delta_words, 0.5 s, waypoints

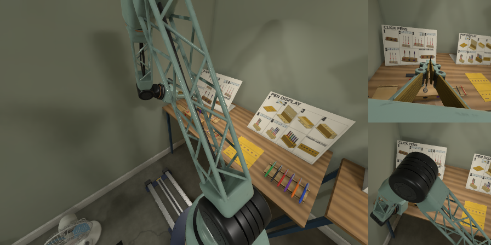R 59 446 773, 81 38 45, 49 0 -87, 2. Camera 684, 0 67 74, 100 0 0

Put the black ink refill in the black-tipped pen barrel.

R down 12 near 1 tipaway 0 close 2
